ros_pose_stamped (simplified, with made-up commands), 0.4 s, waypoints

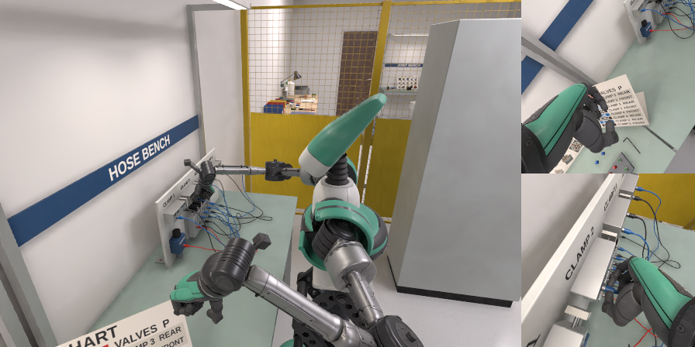R 613 -224 230, 47 21 -86, -2 -97 -25, 0, tips 15 36 105, 18 57 108, 6 45 63, -10 43 56, -22 42 51. L 286 480 382, 1 0 -100, -90 43 -1, 10, tips 18 -29 106, 18 -65 107, 6 -43 74, -10 -40 65, -21 -39 59. Base. Camera 85 887 886, 18 -90 -40, -98 -19 -1
right_pose: {position: {x: 0.6128, y: -0.2236, z: 0.2303}, orientation: {x: -0.963, y: 0.043, z: -0.239, w: 0.120}}
right_gripper: {position: 0.0002}
right_thumb: {thumb_x: 0.0146, thumb_y: 0.0360, thumb_z: 0.1051}
right_index: {index_x: 0.0185, index_y: 0.0571, index_z: 0.1079}
right_middle: {middle_x: 0.0064, middle_y: 0.0454, middle_z: 0.0625}
right_ring: {ring_x: -0.0102, ring_y: 0.0433, ring_z: 0.0561}
right_little: {little_x: -0.0220, little_y: 0.0417, little_z: 0.0508}
left_pose: {position: {x: 0.2863, y: 0.4803, z: 0.3818}, orientation: {x: -0.536, y: 0.844, z: -0.003, w: 0.002}}
left_gripper: {position: 0.0103}
left_thumb: {thumb_x: 0.0176, thumb_y: -0.0289, thumb_z: 0.1060}
left_index: {index_x: 0.0176, index_y: -0.0655, index_z: 0.1075}
left_middle: {middle_x: 0.0060, middle_y: -0.0431, middle_z: 0.0742}
left_ring: {ring_x: -0.0096, ring_y: -0.0404, ring_z: 0.0655}
left_little: {little_x: -0.0211, little_y: -0.0389, little_z: 0.0593}
base: {forward: 0.0000, left: 0.0000, turn_left: 0.000}

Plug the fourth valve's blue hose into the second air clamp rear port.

right_pose: {position: {x: 0.6131, y: -0.2256, z: 0.2303}, orientation: {x: -0.962, y: 0.046, z: -0.240, w: 0.120}}
right_gripper: {position: 0.0004}
right_thumb: {thumb_x: 0.0195, thumb_y: 0.0540, thumb_z: 0.0941}
right_index: {index_x: 0.0225, index_y: 0.0386, index_z: 0.0947}
right_middle: {middle_x: 0.0064, middle_y: 0.0453, middle_z: 0.0626}
right_ring: {ring_x: -0.0106, ring_y: 0.0429, ring_z: 0.0558}
right_little: {little_x: -0.0222, little_y: 0.0415, little_z: 0.0509}
left_pose: {position: {x: 0.2894, y: 0.4799, z: 0.3807}, orientation: {x: -0.535, y: 0.845, z: 0.000, w: 0.003}}
left_thumb: {thumb_x: 0.0172, thumb_y: -0.0283, thumb_z: 0.1063}
left_index: {index_x: 0.0172, index_y: -0.0658, index_z: 0.1073}
left_middle: {middle_x: 0.0062, middle_y: -0.0435, middle_z: 0.0734}
left_ring: {ring_x: -0.0096, ring_y: -0.0406, ring_z: 0.0641}
left_little: {little_x: -0.0209, little_y: -0.0389, little_z: 0.0593}
base: {forward: 0.0001, left: -0.0002, turn_left: 0.001}
